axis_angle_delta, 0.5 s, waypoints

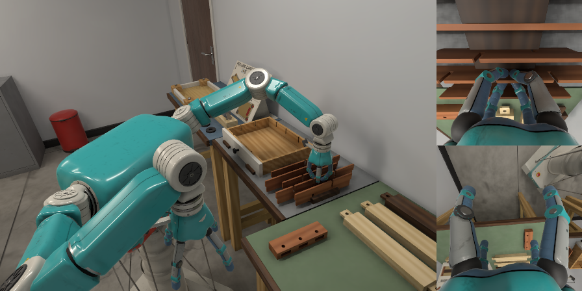R 427 -247 249, 0 0 -100, 0 100 0, 126, tips 0 -73 123, 72 0 123, 0 72 123, -72 0 123. L 564 342 55, 0 0 -100, -10 100 0, 10, tips 0 10 124, 11 0 124, 0 -13 124, -13 0 125. Base. Camera 680 -535 710, -45 74 -50, 88 47 -10

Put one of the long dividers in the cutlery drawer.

right position: 0.0 0.0 0.0
left position: 0.0 0.0 0.8; rotation: 0.18 0.87 -0.47 0.5; gripper: 0.0; thumb: 0.0 -3.4 -2.9; index: -4.2 0.0 -4.4; middle: 0.0 4.2 -4.2; ring: 4.4 0.0 -4.5
base: 0.0 0.0 0.1
